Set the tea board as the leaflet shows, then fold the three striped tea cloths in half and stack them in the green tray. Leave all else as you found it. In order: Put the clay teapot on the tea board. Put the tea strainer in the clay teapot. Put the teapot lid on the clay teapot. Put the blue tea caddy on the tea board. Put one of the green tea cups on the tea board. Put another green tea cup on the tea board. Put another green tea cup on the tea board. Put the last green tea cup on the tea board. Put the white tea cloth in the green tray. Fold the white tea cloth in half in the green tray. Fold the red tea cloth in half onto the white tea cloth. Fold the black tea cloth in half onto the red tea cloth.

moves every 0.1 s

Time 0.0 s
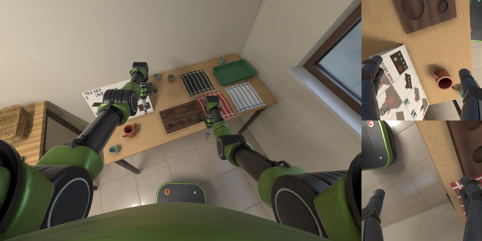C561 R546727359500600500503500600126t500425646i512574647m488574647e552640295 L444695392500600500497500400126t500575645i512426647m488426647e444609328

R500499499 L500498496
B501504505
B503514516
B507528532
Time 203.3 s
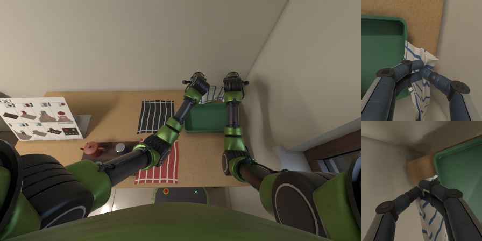C561 R577664401523590536484540410000t500493645i512504647m488504647e558643281 L526665400506593537502463593000t500504641i512495644m488495644e476634291

R501534524 L497533525
R500543505 L496543506
R500546490 L497546491
R500543478 L497544479
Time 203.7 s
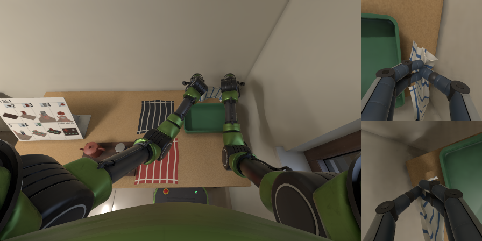C561 R577676406523590536484540410000t500493645i512504647m488504647e558642283 L526676405506593537502463593000t500504641i512495644m488495644e477631293

R501538473 L498539472
R501533472 L497532472
R501527475 L497527475
R501520481 L497520481
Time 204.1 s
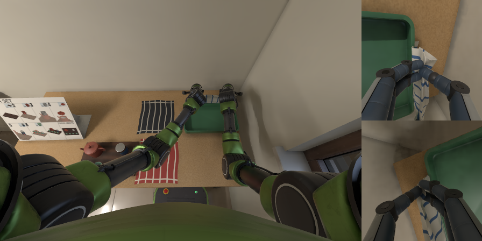C561 R577687398523590536485541410000t500493645i512504647m488504647e558646275 L526688398506592538502462593000t500504641i512495644m488495644e475636288

R501514485 L498515485
R501509488 L498509488
R501505488 L498505488
R501502485 L497503485
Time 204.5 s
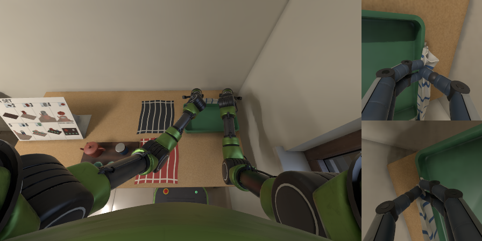C561 R577691394523590537485541410000t500493645i512504647m488504647e558647271 L526691393506592538502462593000t500504641i512495644m488495644e474638284

R501501480 L497502480
R501501475 L497503475
R502502471 L498502472
R502502470 L498503470
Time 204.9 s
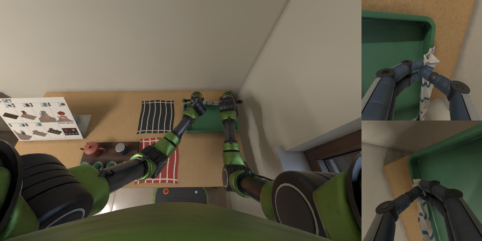C561 R577692388523590537485541410000t500493645i512504647m488504647e558649264 L526692387507592538502462593000t500504641i512495644m488495644e472641279

R501502470 L498503470
R501503471 L498503471
R501503473 L498503473
R501502476 L497502476
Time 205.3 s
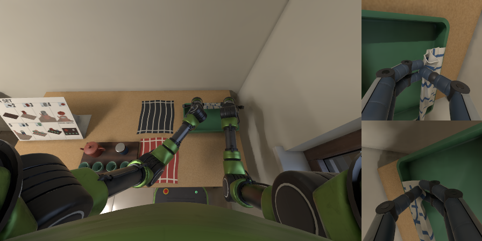C561 R577692379523590537484541410000t500493645i512504647m488504647e558651256 L526693378507592538502462593000t500504641i512495644m488495644e469644272

R501501480 L497502480
R501501484 L497502484
R501501488 L498501489
L498501493
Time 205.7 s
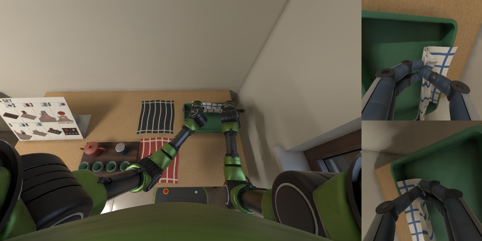C561 R578693374523590537484541410000t500493645i512504647m488504647e557651251 L526693373507592538502462593000t500504641i512495644m488495644e467646269

hold
hold
hold
hold
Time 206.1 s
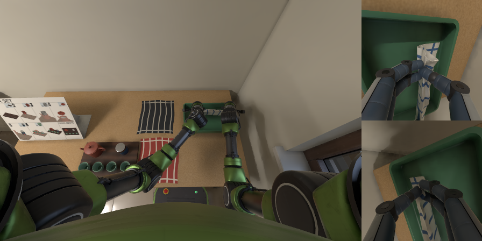C561 R578693373523590537484541410000t500493645i512504647m488504647e557651250 L526693372506592538502462593000t500504641i512495644m488495644e467646268

hold
hold
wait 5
R501498501 L497499501
R501497505 L497498504
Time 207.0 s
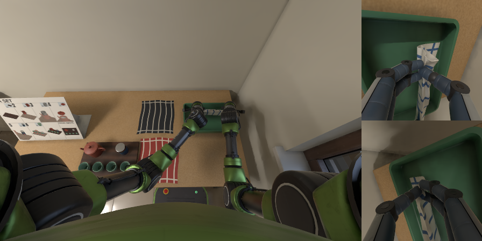C561 R578693373523590536484541410000t500493645i512504647m488504647e557651250 L526693372506592538502462593000t500504641i512495644m488495644e467646268

R500495510 L497496510
R500494515 L498494515
R500494519 L497494519
R501494522 L497494522
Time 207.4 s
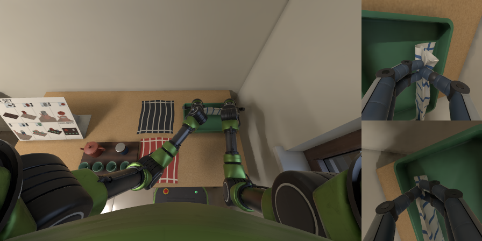C561 R577691377523590536484541410000t500493645i512504647m488504647e558651254 L526692376506593537502462593000t500504641i512495644m488495644e468645271

R501495523 L497496523
R501497522 L497498522
R500499519 L497499520
R500500516 L497500516
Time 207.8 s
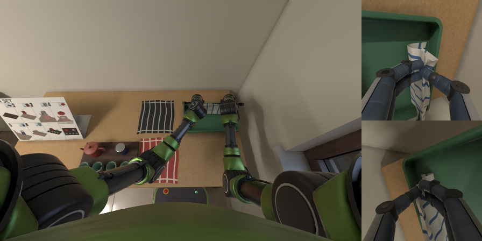C561 R577690384523590536484541410000t500493645i512504647m488504647e558650261 L526691383506593537502463593000t500504641i512495644m488495644e471643276

R500500512 L497500512
R501500509 L497500508
L497500505
hold
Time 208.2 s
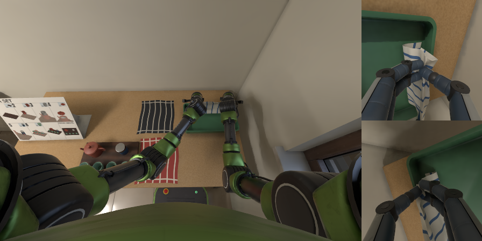C561 R577690388523590536484540410000t500493645i512504647m488504647e558649265 L526691387507593537502462593000t500504641i512495644m488495644e472641279

hold
hold
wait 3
R501501500501500500500 L497502500501500500500
R501503501502500500500 L497504501502500500500
